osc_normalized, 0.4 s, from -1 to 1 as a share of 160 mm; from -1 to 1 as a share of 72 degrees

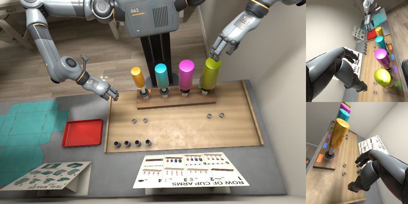R 441 -258 275, 0 1 -100, 50 87 1, 68, tips 17 4 123, 27 89 125, 6 89 125, -13 41 67. L 435 261 458, 2 0 -100, -50 87 -1, 82, tips 17 2 124, 28 -96 125, 6 -96 124, -13 -40 66. Base. Camera 848 23 948, -44 -9 -89, 9 99 -14

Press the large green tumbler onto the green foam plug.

[0.000, 0.000, 0.000, 0.000, 0.000, 0.000, -0.43, 0.000, 0.000, 0.000, 0.000, 0.000, 0.000, 0.000, 0.000, 0.000, 0.000, 0.000, 0.000, 0.036, 0.000, 0.076, -0.001, 0.001, -0.001, -0.71, 0.000, 0.000, 0.000, 0.000, 0.000, 0.000, 0.000, 0.000, 0.000, 0.000, 0.000, 0.000, 0.000, 0.000, 0.000]
